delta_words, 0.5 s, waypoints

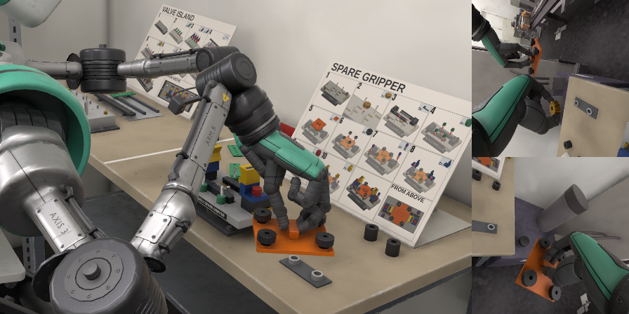R 105 406 803, 0 99 -15, 100 0 4, 7, tips 15 35 123, 24 57 125, 6 58 125, -10 43 56, -22 41 51. L 88 423 999, 55 83 3, -6 0 100, 14, tips 15 -26 124, 16 -65 125, 7 -45 63, -10 -43 56, -22 -41 51. Base. Camera 593, 2 36 93, 100 -6 0

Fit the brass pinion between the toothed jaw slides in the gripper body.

R up 1 close 7t508544473i494470482m498477486r500500500l500500500 L right 0 close 14t502484495i502517495m500500500r500500500l501501501 B468454670
